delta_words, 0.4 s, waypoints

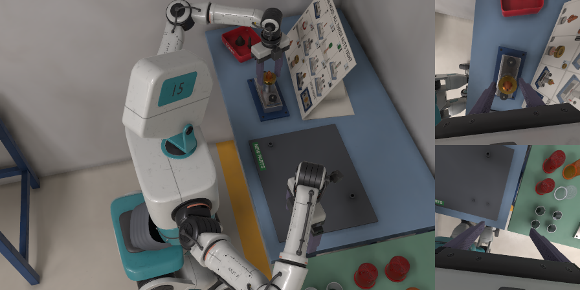R 173 1252 631, 0 100 0, 32 0 -95, 128. L 126 1320 1261, 0 100 0, 85 0 53, 64. Base. Camera 1425, -4 81 59, 100 4 0

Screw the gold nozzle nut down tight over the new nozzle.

R right 0 L right 0 ccw 3 close 41 B500500500
